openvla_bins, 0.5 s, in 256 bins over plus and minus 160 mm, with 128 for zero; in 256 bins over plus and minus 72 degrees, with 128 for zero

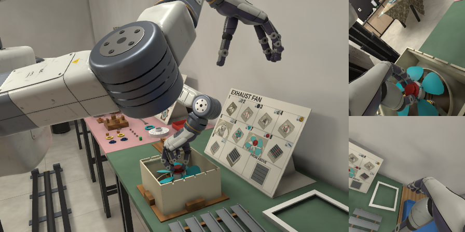R 160 -129 668, 8 95 29, 98 -13 14, 96, tips 15 -12 123, 21 106 124, 4 106 125, -13 107 122, -28 104 102. L 11 164 985, 8 95 29, 100 -8 -2, 21, tips 13 -28 124, 24 -63 125, 6 -63 125, -10 -43 56, -22 -42 51. Base. Camera 1346, -8 -95 -29

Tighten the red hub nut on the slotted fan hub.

128 128 128 128 128 128 255 128 128 128 128 128 128 128 128 128 128 128 128 128 128 128 129 127 128 122 50 104 95 129 136 129 127 119 129 128 119 129 128 130 133 128 129 131 128 128 128
